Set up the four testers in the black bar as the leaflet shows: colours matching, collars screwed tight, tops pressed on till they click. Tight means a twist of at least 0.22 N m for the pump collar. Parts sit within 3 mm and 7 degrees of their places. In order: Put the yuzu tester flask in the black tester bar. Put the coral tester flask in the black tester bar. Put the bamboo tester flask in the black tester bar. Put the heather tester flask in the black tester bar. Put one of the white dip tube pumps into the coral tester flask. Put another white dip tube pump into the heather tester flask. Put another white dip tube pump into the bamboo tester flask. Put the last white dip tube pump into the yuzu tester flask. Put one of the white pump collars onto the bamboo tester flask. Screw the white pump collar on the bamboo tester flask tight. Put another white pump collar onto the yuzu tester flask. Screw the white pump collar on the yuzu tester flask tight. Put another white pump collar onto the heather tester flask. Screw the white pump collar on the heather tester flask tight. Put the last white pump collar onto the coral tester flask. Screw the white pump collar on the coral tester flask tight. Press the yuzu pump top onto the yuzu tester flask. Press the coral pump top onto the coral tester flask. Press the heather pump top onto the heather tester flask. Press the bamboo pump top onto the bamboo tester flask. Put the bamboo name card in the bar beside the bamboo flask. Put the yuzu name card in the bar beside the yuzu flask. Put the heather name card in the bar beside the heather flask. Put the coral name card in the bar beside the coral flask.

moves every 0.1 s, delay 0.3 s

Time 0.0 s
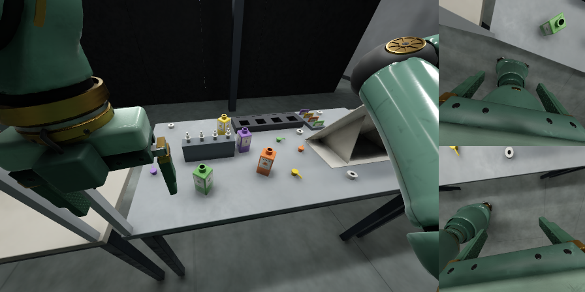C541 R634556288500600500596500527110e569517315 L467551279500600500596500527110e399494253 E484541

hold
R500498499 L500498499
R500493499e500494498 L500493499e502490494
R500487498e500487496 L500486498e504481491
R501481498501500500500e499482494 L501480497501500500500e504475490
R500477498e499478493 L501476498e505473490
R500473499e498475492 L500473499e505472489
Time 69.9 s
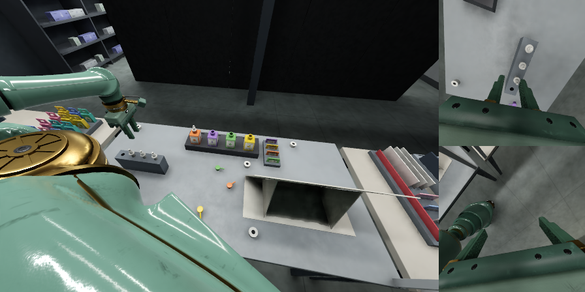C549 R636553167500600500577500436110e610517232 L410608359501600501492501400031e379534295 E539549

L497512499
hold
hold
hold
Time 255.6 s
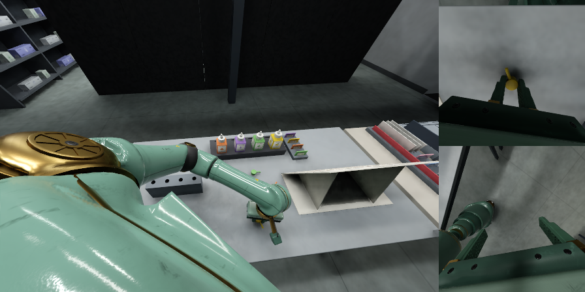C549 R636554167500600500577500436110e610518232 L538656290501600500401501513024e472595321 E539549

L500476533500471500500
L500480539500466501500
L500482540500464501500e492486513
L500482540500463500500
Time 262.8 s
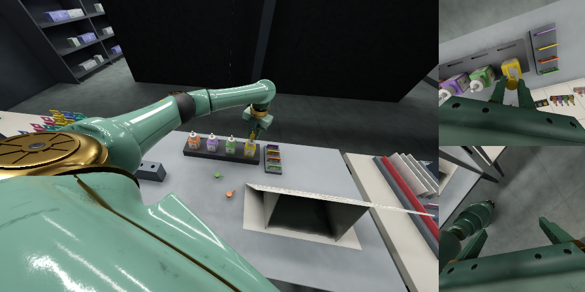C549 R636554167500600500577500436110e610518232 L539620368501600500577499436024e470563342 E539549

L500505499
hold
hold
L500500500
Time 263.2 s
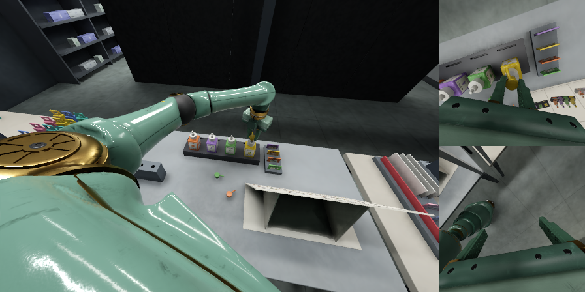C549 R636554167500600500577500436110e610518232 L539621368501600500577499436024e471564342 E539549

hold
hold
hold
hold
hold
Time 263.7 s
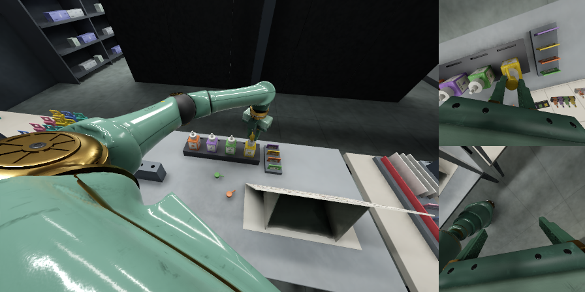C549 R636554167500600500577500436110e610518232 L539621368501600500577499436024e471564341 E539549

L499497500
L499495500
L500495499
hold
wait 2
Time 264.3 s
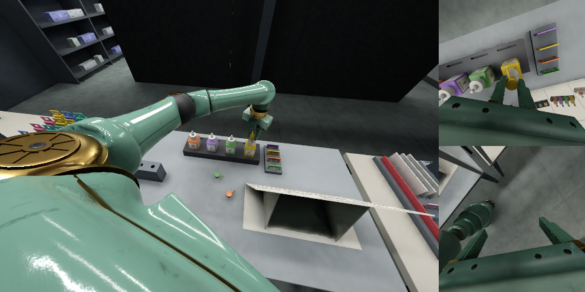C549 R636554167500600500577500436110e610518232 L539620368501600500577499436024e470564342 E539549

L500502500
L499504500
hold
hold
hold
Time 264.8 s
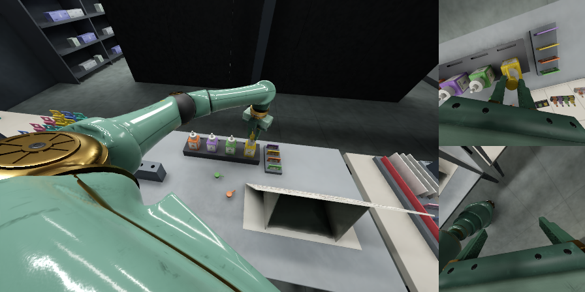C549 R636554167500600500577500436110e610518232 L539620368501600500577500436024e470564342 E539549

L500500500501500500521
hold
hold
hold
L499493499
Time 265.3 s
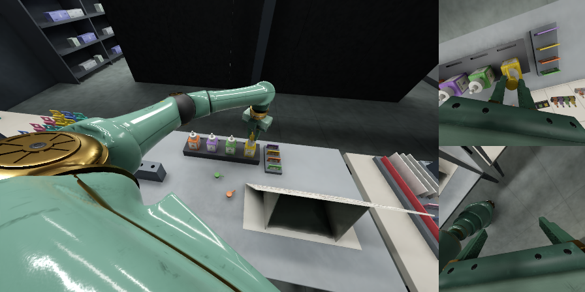C549 R636554167500600500577500436110e610518232 L539621368501600501577500436035e470564341 E539549

L500483499
L498477496500502500500
L494477489499504500500
L489487480499505500500
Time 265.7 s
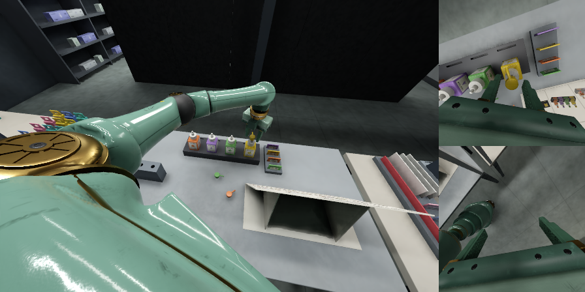C549 R636554167500600500577500436110e610518232 L539620368501600501577500436045e470564342 E539549

L485502472500506501500
L482513465500508501500
L479519460499511500500
L477520457499512500500
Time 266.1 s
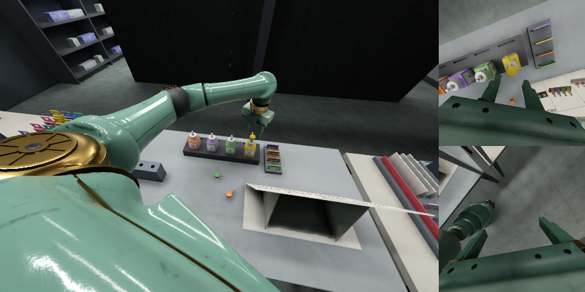C549 R636554167500600500577500436110e610518232 L536612363501600501574500433045e465560344 E539549

L476521455499513500500
L476521455499513501500
L477522455499513501500
L477521455499513500500
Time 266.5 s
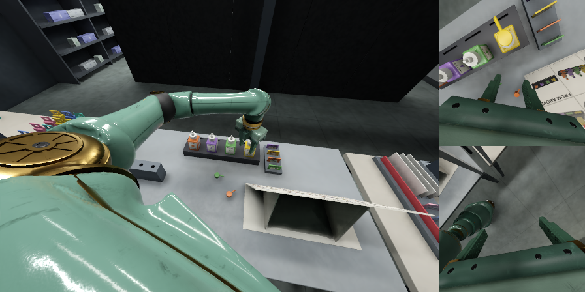C549 R636554167500600500577500436110e610518232 L529618349501600501565500424045e454564343 E539549

L478520457499512500500
L480520463500510500500
L484523470500508500500e491518490
L489524479499506500500
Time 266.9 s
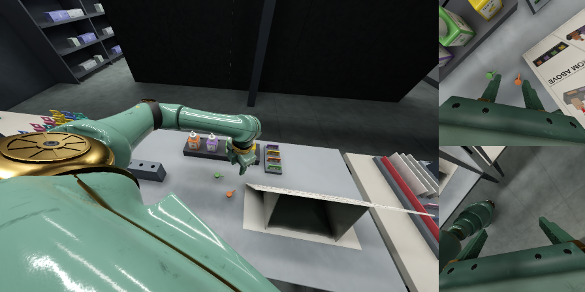C549 R636554167500600500577500436110e610518232 L519627330501600501549500413045e446570341 E539549

L494523489499504501500
L498517495500503500500
L499508498
L499501500500500500500
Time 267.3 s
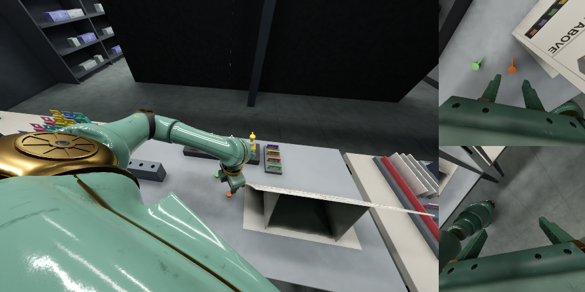C549 R636554167500600500577500436110e610518232 L511637316501600501537500407045e441577337 E539549

hold
hold
L501508502500501500500
L502517503
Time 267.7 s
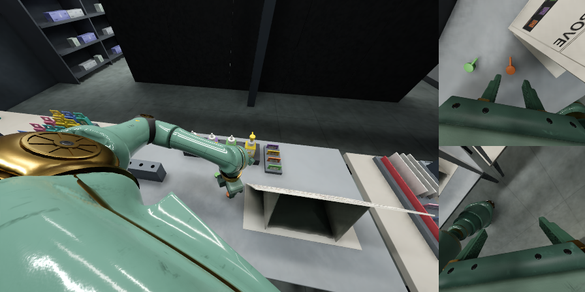C549 R636554167500600500577500436110e610518232 L510642314501600500533500406045e441579336 E539549

L502524503500501500500
L501526503
L500523502
L500517501
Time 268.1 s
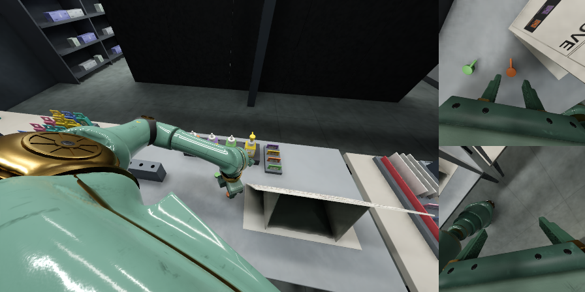C549 R636554167500600500577500436110e610518232 L511646315501600500533500406045e441580335 E539549

L500509500
L500502499
hold
hold
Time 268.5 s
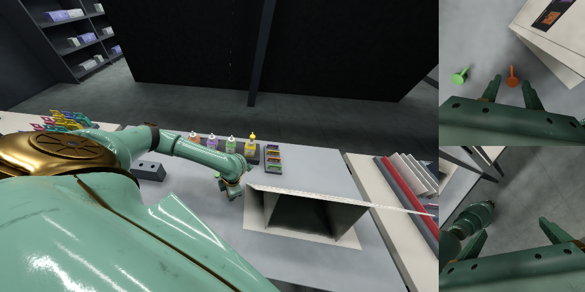C549 R636554167500600500577500436110e610518232 L511655316500600500532500405045e442585332 E539549

L499500500500500500460
L499500500500500500460
L500500500500500500463
hold
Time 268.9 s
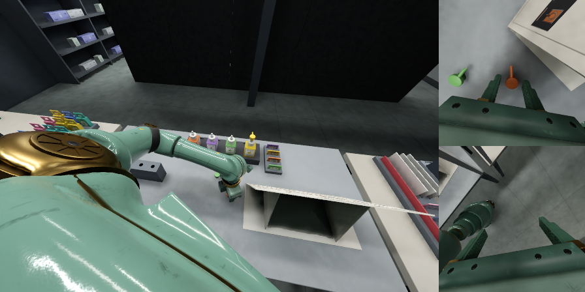C549 R636554167500600500577500436110e610518232 L511657315501600500532500405045e442585332 E539549

L500497500
L500488500
L498478502500498500500
L494472509500495500500
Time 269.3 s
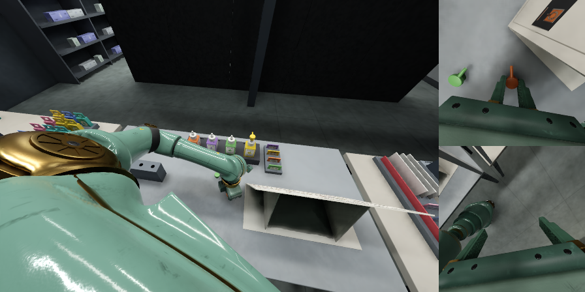C549 R636554167500600500577500436110e610518232 L511657315501600500532500405024e442585332 E539549

L489470517500493500500
L484472526499491500500
L479475532499489501500
L476477536500488501500
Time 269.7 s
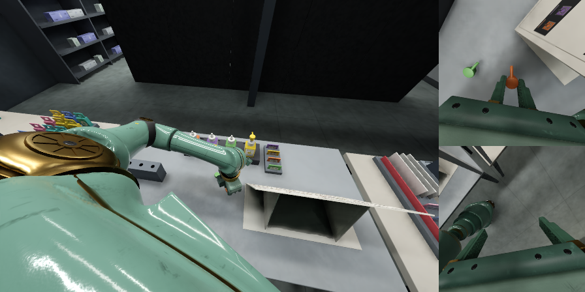C549 R636554167500600500577500436110e610518232 L509647318501600501537500407024e440581334 E539549

L476476539501486500500
L475475540500485500500
L475476540500485500500
L475476539500485500500
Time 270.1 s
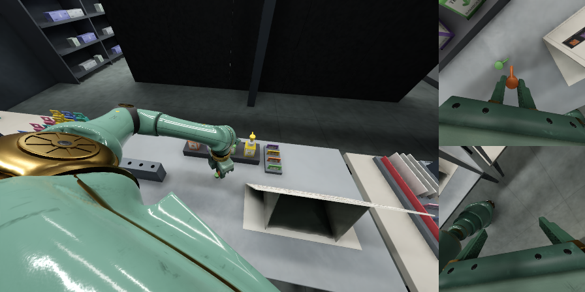C549 R636554167500600500577500436110e610518232 L502638330501600500549500413024e430571337 E539549

L475475539500484501500
L475476539500485501500
L475476539501485500500
L474476539501486500500
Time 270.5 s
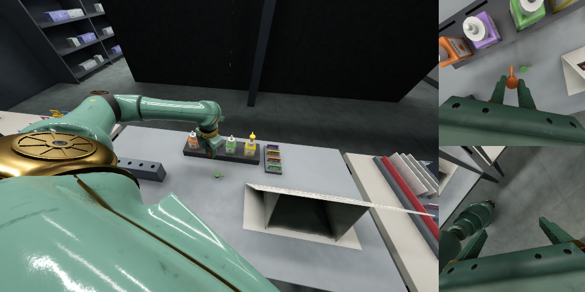C549 R636554167500600500577500436110e610518232 L490626350501600500570499429024e419560337 E539549

L475476539500487500500
L478478535500489500500
L480482530500491501500
L483490525501493501500
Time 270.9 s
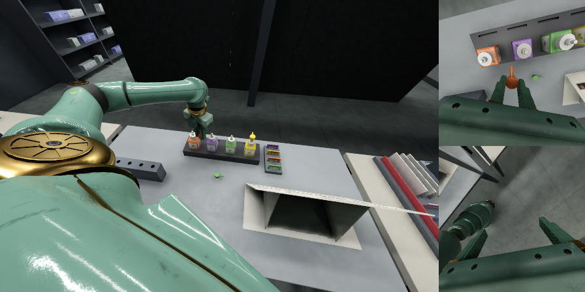C549 R636554167500600500577500436110e610518232 L479615367501600500584499446024e414553335 E539549

L487498520501495500500
L492508512
L497515505500499500500
L499511501
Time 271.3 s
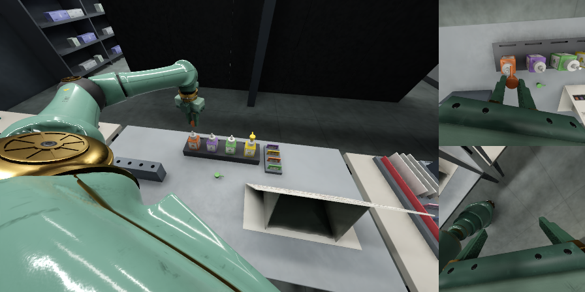C549 R636554167500600500577500436110e610518232 L471609380501600500590500457024e413550335 E539549

L500504500
hold
hold
L499500499
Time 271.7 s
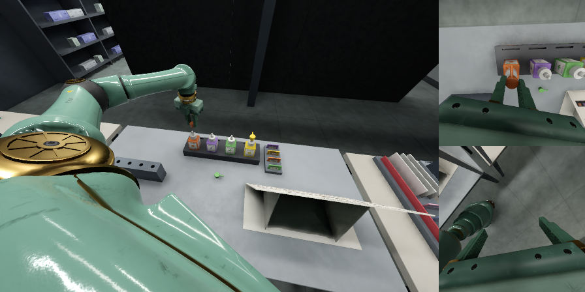C549 R636554167500600500577500436110e610518232 L469614382501600500591499458024e413552335 E539549

L499502497
L499503496
L498504496
L498504496
L498504496
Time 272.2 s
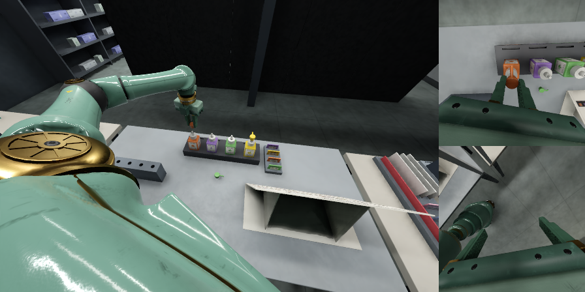C549 R636554167500600500577500436110e610518232 L469614382501600500591500458024e413552335 E539549

L498504496
L498504497
L499504498
L500505499
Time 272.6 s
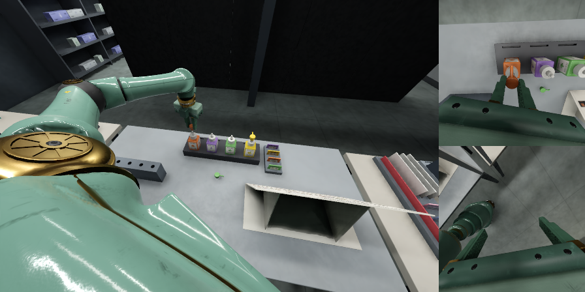C549 R636554167500600500577500436110e610518232 L469616380501600500591500458024e412552335 E539549

L500506499
L499506500
L499505500
L500505500
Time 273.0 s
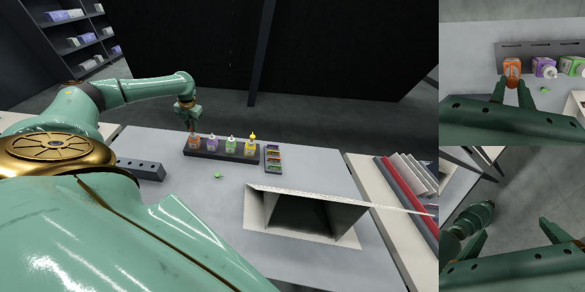C549 R636554167500600500577500436110e610518232 L468618379501600500591499458024e412552334 E539549

L500505499
L500505499
hold
hold
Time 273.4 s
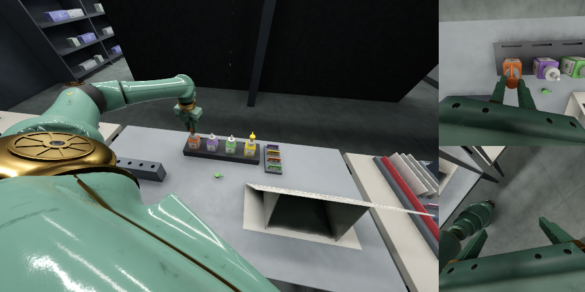C549 R636554167500600500577500436110e610518232 L468621379501600500591499458024e412553334 E539549

hold
L500499500
L500496500
L500495500
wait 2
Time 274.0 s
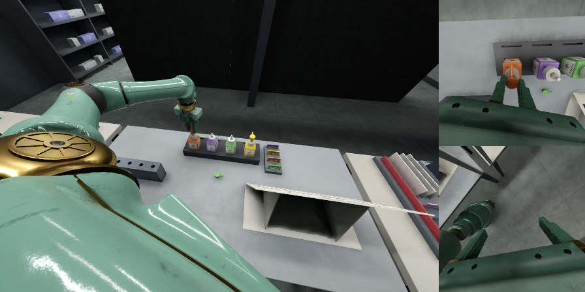C549 R636554167500600500577500436110e610518232 L468621379501600500591500458024e412553334 E539549

hold
L500501500
L500503499
hold
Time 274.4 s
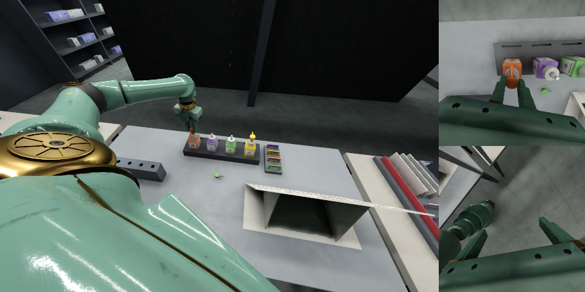C549 R636554167500600500577500436110e610518232 L468620379501600500591500458024e412553334 E539549

hold
L500500500
hold
hold
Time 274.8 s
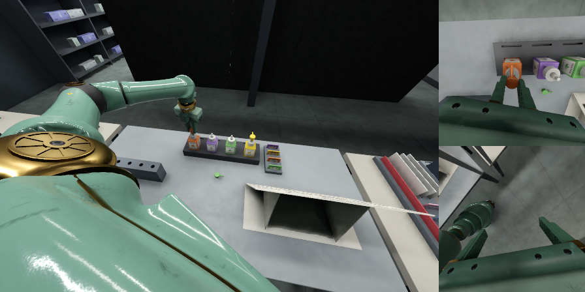C549 R636554167500600500577500436110e610518232 L468621379501600500591500458024e412553334 E539549

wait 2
Le500492501
Le500487502
Le500487502
Le500488502
Le501488502
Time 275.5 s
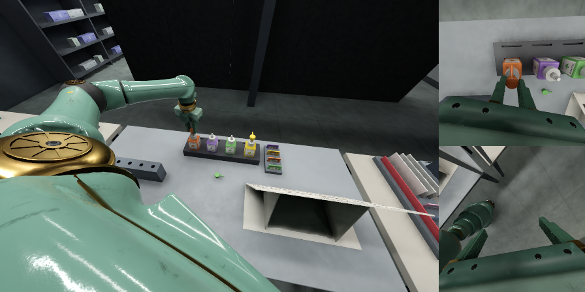C549 R636554167500600500577500436110e610518232 L468621379500600500591500458024e412552335 E539549

L500500499500500499500e501488502
Le502489502
Le502490502
Le504488503
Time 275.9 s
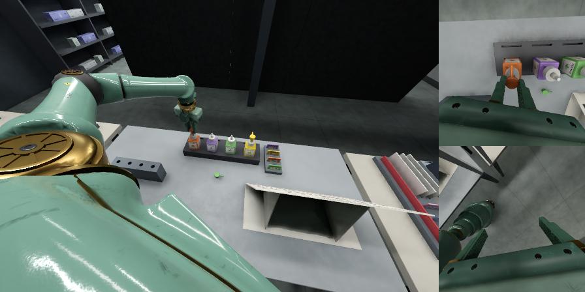C549 R636554167500600500577500436110e610518232 L468621379501600500591500458024e413547336 E539549

Le505487504
Le504487503
Le505487503
hold
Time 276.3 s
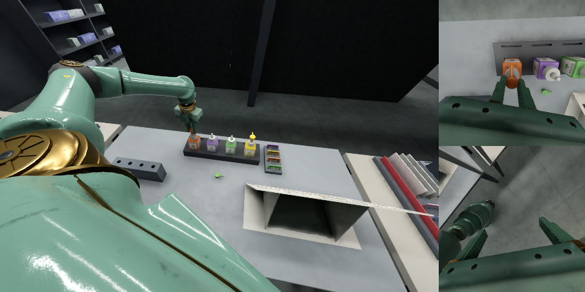C549 R636554167500600500577500436110e610518232 L468622379501600501591500458024e414542337 E539549

Le503493502
hold
hold
hold
